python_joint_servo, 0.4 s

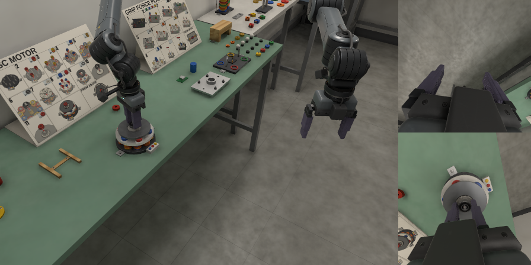R joints 9 40 -24 74 -63 -44 -53, 381 -389 88, 0 0 -100, 74 67 0, 31. L joints 25 -4 -8 69 2 -94 6, 570 169 218, 0 0 -100, 0 -100 0, 94. Torso joints 682. Base. Camera 1244 -185 788, -76 2 -65, 0 100 3
right.servo_j([0.150, 0.704, -0.420, 1.300, -1.105, -0.762, -0.933])
right.gripper.move(0.031)
left.servo_j([0.438, -0.062, -0.140, 1.201, 0.043, -1.643, 0.110])
left.gripper.move(0.094)
torso.move(0.682)
base.move(0.000, 0.000, 0.000)

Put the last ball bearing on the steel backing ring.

right.servo_j([0.149, 0.702, -0.424, 1.293, -1.094, -0.759, -0.942])
right.gripper.move(0.025)
